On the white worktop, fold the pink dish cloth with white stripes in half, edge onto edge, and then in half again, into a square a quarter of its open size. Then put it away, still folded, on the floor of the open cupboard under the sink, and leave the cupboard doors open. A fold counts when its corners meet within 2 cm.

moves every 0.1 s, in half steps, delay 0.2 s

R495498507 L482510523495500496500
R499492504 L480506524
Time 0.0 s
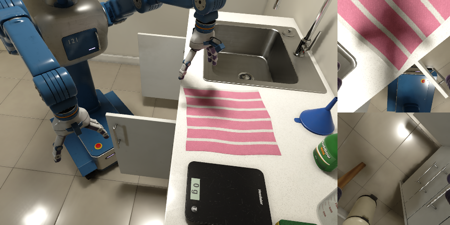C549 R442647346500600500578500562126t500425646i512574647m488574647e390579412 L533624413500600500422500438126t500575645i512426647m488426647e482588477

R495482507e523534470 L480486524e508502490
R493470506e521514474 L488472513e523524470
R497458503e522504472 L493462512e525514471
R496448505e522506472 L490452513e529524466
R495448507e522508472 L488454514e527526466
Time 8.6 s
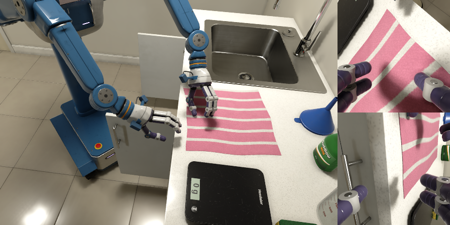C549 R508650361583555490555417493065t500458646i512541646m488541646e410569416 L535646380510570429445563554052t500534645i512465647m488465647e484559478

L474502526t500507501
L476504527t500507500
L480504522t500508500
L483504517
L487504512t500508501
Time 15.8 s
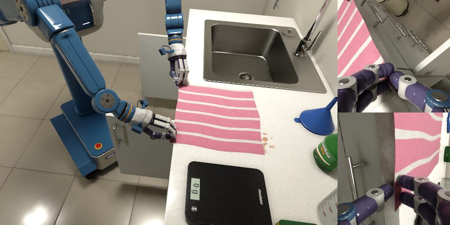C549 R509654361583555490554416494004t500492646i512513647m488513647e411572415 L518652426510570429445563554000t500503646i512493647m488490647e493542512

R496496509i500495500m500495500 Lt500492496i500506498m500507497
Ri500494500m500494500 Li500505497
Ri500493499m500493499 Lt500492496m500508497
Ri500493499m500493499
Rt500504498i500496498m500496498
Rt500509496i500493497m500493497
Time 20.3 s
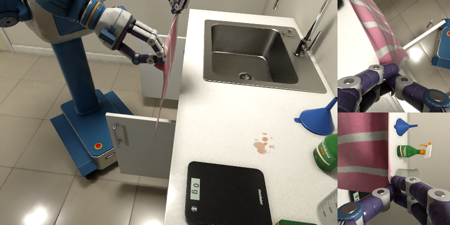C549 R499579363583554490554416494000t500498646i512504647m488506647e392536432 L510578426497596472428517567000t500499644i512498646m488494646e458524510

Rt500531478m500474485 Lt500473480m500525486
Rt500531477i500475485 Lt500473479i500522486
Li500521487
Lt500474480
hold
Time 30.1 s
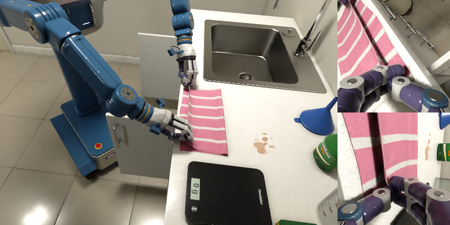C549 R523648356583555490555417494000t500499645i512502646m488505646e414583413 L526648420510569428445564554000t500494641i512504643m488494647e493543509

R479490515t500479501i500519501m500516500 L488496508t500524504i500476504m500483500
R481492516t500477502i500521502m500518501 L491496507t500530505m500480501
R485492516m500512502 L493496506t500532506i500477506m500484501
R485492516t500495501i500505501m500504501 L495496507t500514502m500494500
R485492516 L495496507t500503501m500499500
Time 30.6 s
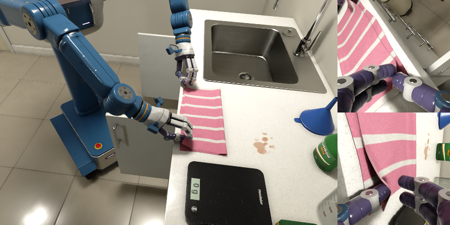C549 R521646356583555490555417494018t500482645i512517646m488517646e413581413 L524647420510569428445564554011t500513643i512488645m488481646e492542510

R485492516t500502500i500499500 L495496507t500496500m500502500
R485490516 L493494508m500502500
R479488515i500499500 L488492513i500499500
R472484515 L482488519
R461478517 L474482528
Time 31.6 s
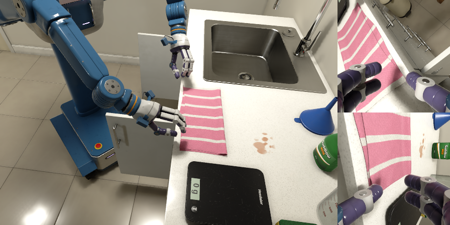C549 R513640357583555490554416494027t500478645i512521647m488521647e410568415 L519641426510569428445564554030t500524645i512477647m488477646e489537519

R494500510
L495504507500500500500
hold
hold
hold
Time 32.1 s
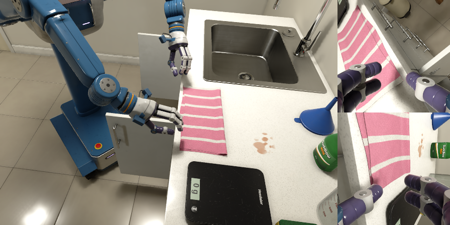C549 R512639357583554490554416494027t500478645i512521647m488521647e409566416 L518640427510569429445563554030t500524645i512477647m488477646e489536521

hold
R494500509
hold
R494498509
hold
hold
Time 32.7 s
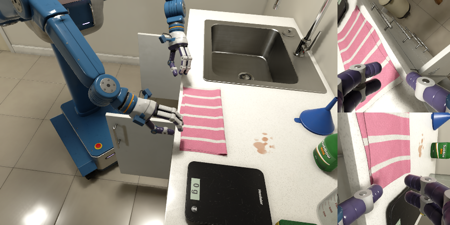C549 R512639357583554490554416494027t500478645i512521647m488521647e409567416 L517640427509569429445563554030t500524645i512477647m488477646e489537521

hold
R484482509496492500500 L510494491496502494500t500507500i500493500m500493500
R473464504492484499500 L525486471493506491500
R459444501489476500500 L535480450493514486500m500494500
R446436500488472502500 L538476433491520484500
R435428502488468504500 L532476425493526484500
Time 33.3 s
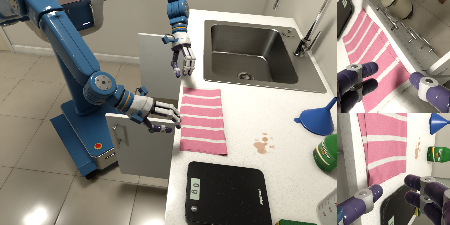C549 R509634356584554494554416501027t500478645i512521647m488521647e407564415 L521638422510567426449567554041t500530646i512472647m488471646e489537518

R427428505487466506500 L526482424497530486500
R418432506488464508500 L515490431503534486500
R411438507489464511500 L505498439510534487500
R405444507490464513500 L498506447516530487500
R398448506490466513500 L494514457520528489500
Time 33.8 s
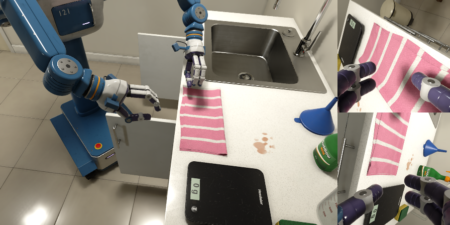C549 R492617356581558511554420526027t500478645i512521647m488521647e395553412 L529634402498566425474572564044t500531645i512470647m488470646e488542501

R395458503492468514500 L492518467524524488500
R393464502493470517500 L495522474527520487500
R390470501494470519500 L498524478529518486500
R389474498496472520500 L500524483530514484500
R389478496496476520500 L503520488532510480500
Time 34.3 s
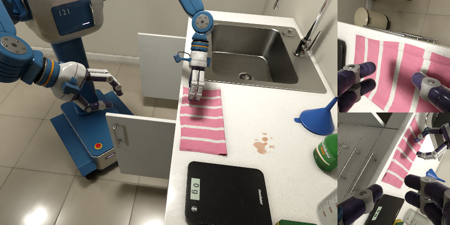C549 R466606357567569528553429547027t500478645i512521647m488521647e380545409 L528639392490581442498558582044t500531645i512470647m488470646e485551486

R389480496498478521500 L506516490531506478500
R395484499499480519500 L507514492529502477500
R404486498499484519500 L508516497531500476500
R423490497500488515500 L506516500529498475500
R444492499502492512500 L507512503526496472500
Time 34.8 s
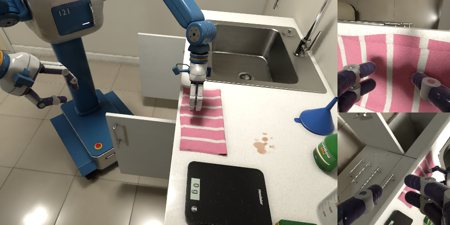C549 R439602356549578538552439559026t500478645i512521647m488521647e367542407 L531644388503595468511532594044t500531645i512470647m488470646e481561474

R467496502501496507500 L506508507524494473500
L501504507520492476500
R496498505499500502500 L497504512516492481500
L493506517510494485500
L489508522
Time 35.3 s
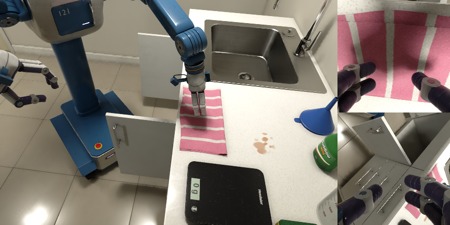C549 R429601355542581541553442562026t500478645i512521647m488521647e362542406 L536644385527595487511510599044t500531645i512470647m488470646e476572465

hold
L484512528504500501500
hold
hold
L485520526
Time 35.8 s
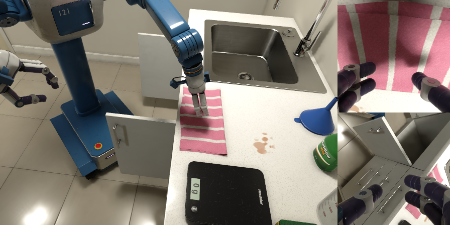C549 R429601355541582540553442562026t500478645i512521647m488521647e363542406 L537643384533594490509507599044t500531645i512470647m488470646e475575463

L483526526
L482534527
L484538528
L484538528
L482534527
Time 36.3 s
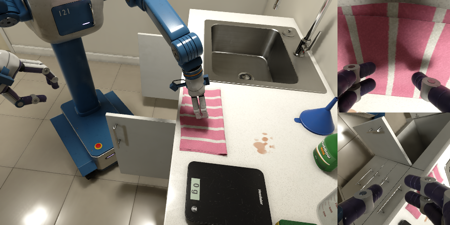C549 R429601355541582540553442562026t500478645i512521647m488521647e363542406 L537646384533594490510507599044t500531645i512470647m488470646e475576463

L482530527
L484526528
L484522528
hold
hold
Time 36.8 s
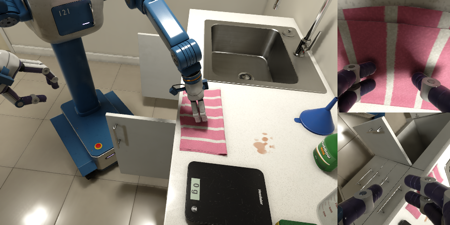C549 R429601355541582540553442562026t500478645i512521647m488521647e363542406 L537650384533594490510507599044t500531645i512470647m488470646e476578462

Lt500496500i500505500m500505500
hold
Lt500496500
Lt500496500i500505500m500505500
Lt500496500i500505500m500504500
Lt500496500i500505500m500504500
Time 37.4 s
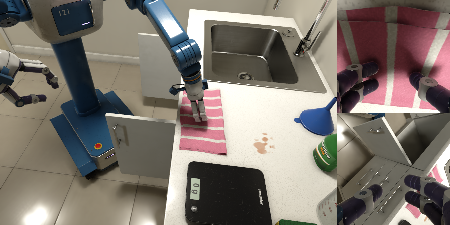C549 R429601355541582540553442562026t500478645i512521647m488521647e363542406 L537650384533594490510507599036t500527645i512473647m488474646e476578462

Lt500496500i500505500m500504500
Lt500496500i500505500m500504500
Lt500496500i500505500m500504500
Lt500496500i500505500m500504500
Lt500496500i500505500m500504500
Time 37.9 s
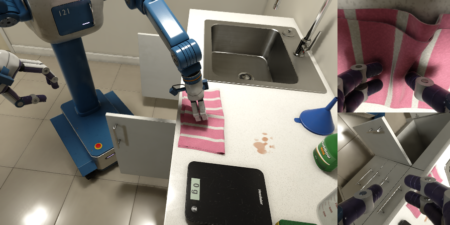C549 R429601355541582540553442562026t500478645i512521647m488521647e363542406 L537650384533594490510508599026t500522645i512479647m488480646e476578462

Lt500496500i500505500m500504500
L483520532t500496500i500505500m500504500
Lt500496500i500505500m500504500
Lt500496500i500505500m500504500
Lt500496500i500505500m500499500
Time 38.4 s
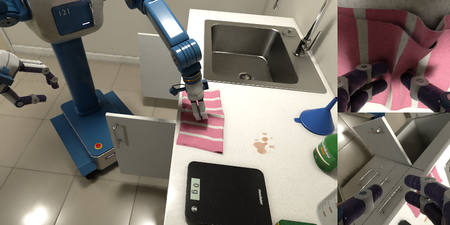C549 R429601355541582540553442562026t500478645i512521647m488521647e363542406 L537650384533594489510508599014t500516645i512485646m488485646e476578462

Lt500496500i500505500
Lt500496500i500505500m500498500
Lt500496500i500505500
Lt500495500i500505500
Lt500495500i500505500
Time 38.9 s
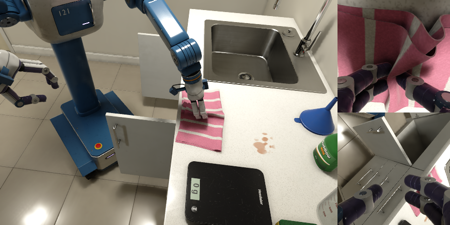C549 R429601355541582540553442562026t500478645i512521647m488521647e363542406 L537650384533594489510508599005t500511645i512491646m488486646e476578462

Lt500495500i500505500
L484522530t500494499i500501499
Lt500497499i500503499
Lt500485492i500512494m500510496
Lt500475484i500522489m500519491
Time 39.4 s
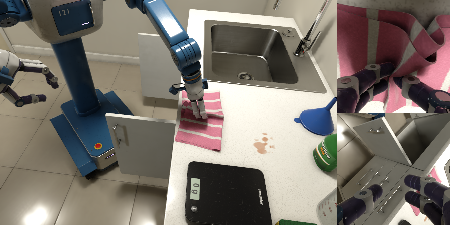C549 R429601355541582540553442562026t500478645i512521647m488521647e363542406 L537650384533594489510508599001t500507647i512493647m488486646e476578462

R497500503 Lt500468477i500528484m500525488
Li500528485m500519490
L484522530504502501500t500470479m500518491
hold
L484522528503502503500
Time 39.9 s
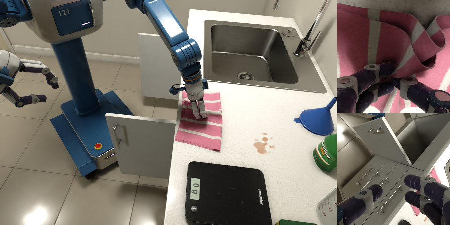C549 R429601355541582540553442562026t500478645i512521647m488521647e363542406 L537650384533594489510508599000t500505645i512493646m488494643e476578462

L484522528500502504500
L484522528
L485522526501500503500
L486520524499502502500
L487518523497502503500
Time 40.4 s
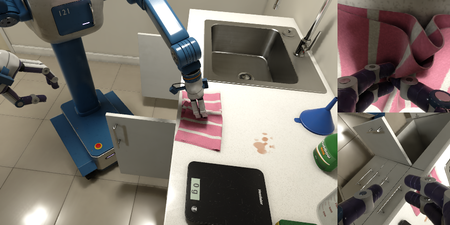C549 R429601355541582540553442562026t500478645i512521647m488521647e363542406 L537650384533593486511511599000t500505645i512493646m488494643e475574463

L487516521497502503500
L488516519499502502500
L489514517501502503500
hold
hold
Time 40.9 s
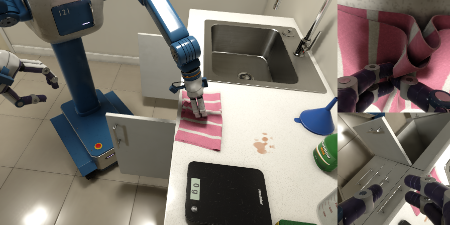C549 R429601355541582540553442562026t500478645i512521647m488521647e363542406 L537650384533592481513516598000t500505645i512493646m488494643e475570465

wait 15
L488510519
L488494519506500500500
L488472519
L487454521508498501500
L484442524510498502500
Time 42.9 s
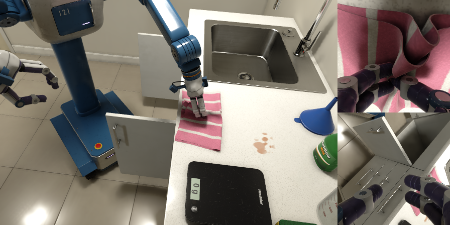C549 R429601355541582540553442562026t500478645i512521647m488521647e363542406 L537649384533593481513515598000t500505645i512494646m488494643e475570465

L482440529512498503500
L478444532512498503500
L475446535512498503500
L474448539510498502500
L469448544510496502500
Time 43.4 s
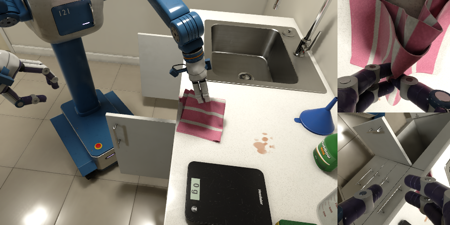C549 R429601355541582540553442562026t500478645i512521647m488521647e363542406 L536630384534593485511511599000t500505645i512494646m488494643e473565466

L466452547512496503500
L467462545512498503500
L471478540
L478498532507500503500
hold
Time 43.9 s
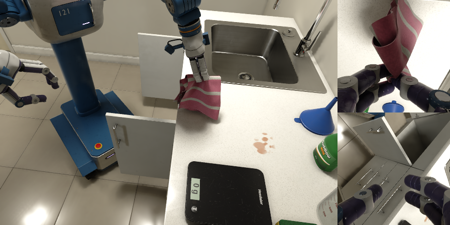C549 R429601355541582540553442562026t500478645i512521647m488521647e363542406 L532612389535593491509507599000t500505645i512494646m488494643e469558469

hold
hold
L489518522
hold
L490512520504500501500
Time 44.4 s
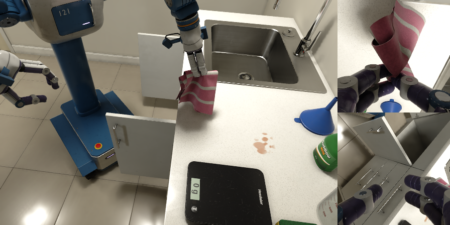C549 R429601355541582540553442562026t500478645i512521647m488521647e363542406 L531610390534594492509505599000t500505645i512494646m488494643e468556469

hold
hold
hold
hold
hold
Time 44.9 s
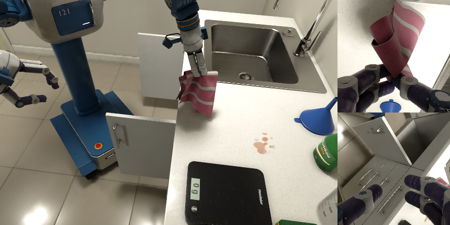C549 R429601355541582540553442562026t500478645i512521647m488521647e363542406 L531610391534594493509504600000t500505645i512494646m488494643e468556469

hold
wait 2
L488512519
L483508521502512501500
L476502523500524500500
L470496527498532499500
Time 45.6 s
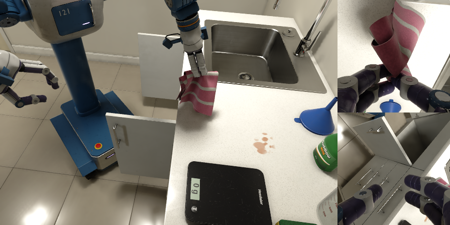C549 R429601355541582540553442562026t500478645i512521647m488521647e363542406 L531610391534594493509504600000t500505645i512494646m488494643e468556469

L467496530500536500500
L467496528502540501500
L469494524502540501500
L467496523502540501500
L466496525501540498500
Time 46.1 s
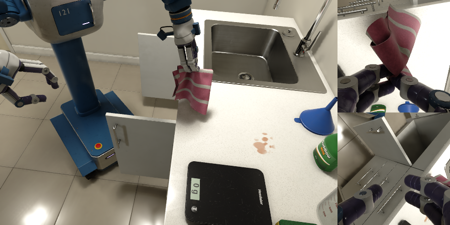C549 R429601355541582541553442562026t500478645i512521647m488521647e363542405 L525609395532593484536504593000t500505645i512494646m488494643e461544477

L464496524501540498500
L462496524501540498500
L462498524503540499500
L464500524503540499500
L464500524502540501500
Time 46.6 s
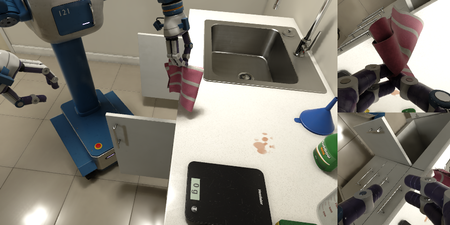C549 R429601355541582541553442562026t500478645i512521647m488521647e363542405 L517609400526593474566502575000t500505645i512494646m488495643e454535484

L464500524500540500500
L465500523500540500500
L466502521502540501500
L468502521502540501500
L469506522500540500500
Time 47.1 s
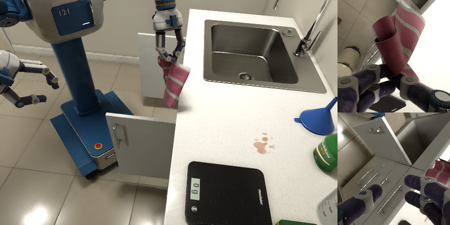C549 R429601355541582541553442562026t500478645i512521647m488521647e363542405 L509610406516593468588501547000t500505645i512494646m488495643e449530491

L470508520500540500500
L471512519500540500500
L474520517500540500500
L476530516500538500500m500510494
L480550513500536500500
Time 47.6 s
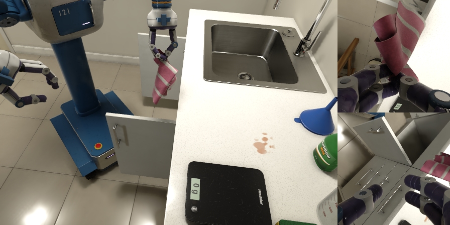C549 R429601355541582540553442562026t500478645i512521647m488521647e363542405 L501612410504594465599500513000t500504645i512494646m488500641e448528494

L485564509499532502500
L491564507501526503500
L496548505500516500500
L496526505500508500500
hold
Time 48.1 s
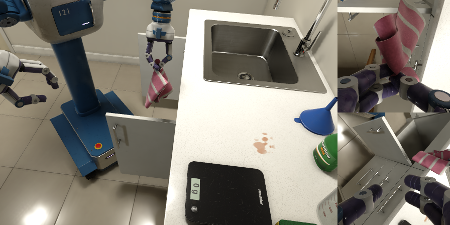C549 R429601355541582540553442562026t500478645i512521647m488521647e363542406 L497625412493594465598501482000t500504645i512494646m488500641e453530492

hold
hold
hold
hold
hold
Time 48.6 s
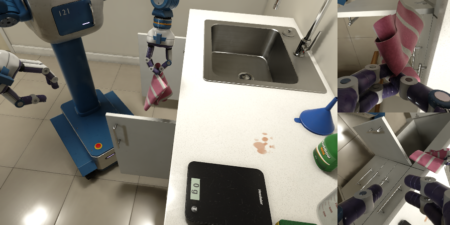C549 R429601355541582540553442562026t500478645i512521647m488521647e363542406 L497629413492594466598501479000t500504645i512494646m488500641e455531491

hold
hold
hold
hold
hold
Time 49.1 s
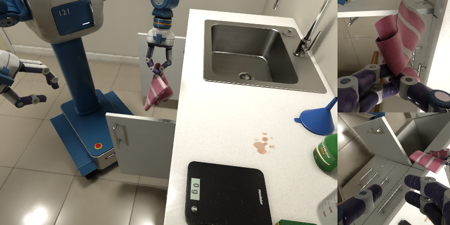C549 R429601355541582540553442562026t500478645i512521647m488521647e363542406 L497629413492594466598501479000t500504645i512494646m488500641e455531491

hold
hold
hold
L506516502499500497500
L515532500498498495500
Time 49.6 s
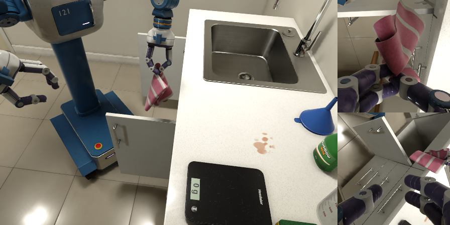C549 R429601355541582540553442562026t500478645i512521647m488521647e363542406 L497629413492594466598501479000t500504645i512494646m488500641e455531491

L524542499499498493500
L533540498499498493500
L539532499499496491500
L546522499499496491500
L548512498501496492500
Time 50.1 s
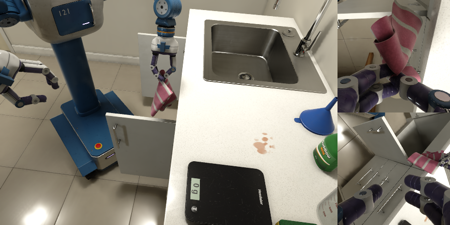C549 R429601355541582540553442562026t500478645i512521647m488521647e363542406 L503637412496594465598497480000t500504645i512494646m488500641e460534488

L551508497500496494500
L553504496500494494500
L553504496500494494500
L553504498500494494500
L553506498500494494500
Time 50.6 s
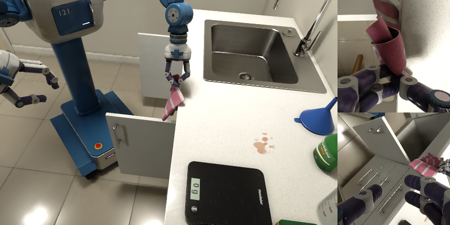C549 R429601355541582540553442562026t500478645i512521647m488521647e363542406 L516641410503594465598491484000t500504645i512494646m488500641e470539487

L553506498502494494500
L553508498
L551510497503496497500
L551510497503494497500
L546510497503494497500
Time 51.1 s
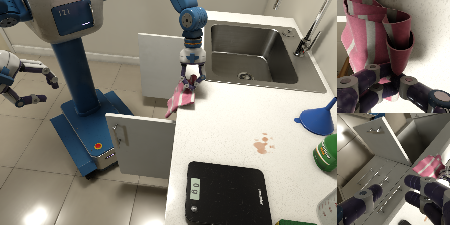C549 R429601355541582540553442562026t500478645i512521647m488521647e363542406 L531643409508594467599488488000t500504645i512494646m488500641e479546486

L539508500503496499500
L523504503503498499500
hold
hold
hold
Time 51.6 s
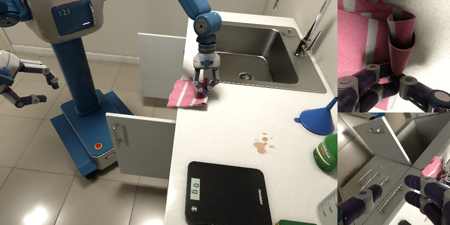C549 R429601355541582540553442562026t500478645i512521647m488521647e363542406 L543646408509595470599488492000t500504645i512494646m488500641e486553484

hold
hold
Rt500488500i500512500m500512500 L499496504t500475483i500522488m500506497
Rt500485500i500515500m500515500 Lt500496494i500503496m500490502
Rm500513500 L497494503t500521500i500480500m500477505
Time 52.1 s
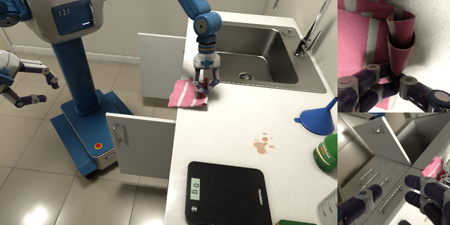C549 R429601355541582540553442562026t500478645i512521647m488521647e363542406 L542646408510595470599487492000t500504645i512494646m488500641e486553484

L496492505t500532501i500474501m500470506
L498490506t500535502i500469501m500469505
L498490506t500519501i500483500m500481502
L499486504t500506500m500491500
L497480503i500499500
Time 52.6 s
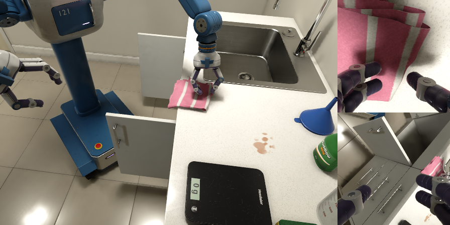C549 R429601355541582540553442562055t500463645i512536647m488535647e363542406 L542645408510595470599487491040t500530645i512472647m488474647e486553484

L497472503i500501500
L496464505
L490446504
L483430506
L470418510495496507500
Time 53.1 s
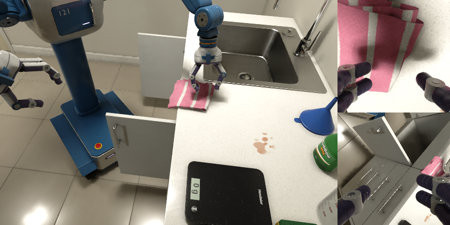C549 R429601355541582540553442562056t500463645i512536647m488536647e363542406 L542639407510595470599487491054t500537645i512465647m488465647e485551485

L461424512490492515500
L459450511485488522500
L464480509481486527500
L472502506480484529500
L474510505480484529500
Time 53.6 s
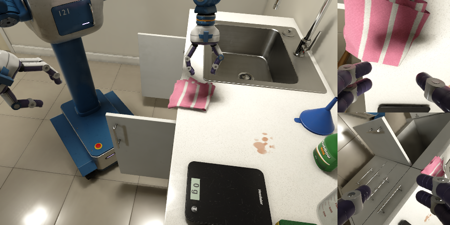C549 R429601355541582541553442562056t500463645i512536647m488536647e363542405 L535622409503593464600496497054t500536645i512465646m488465647e480542492

L476514506481482527500
L477514508481480527500
L479514509481480527500
R500500506 L482514508482478527500
R513508512501500496500 L484514509485478526500
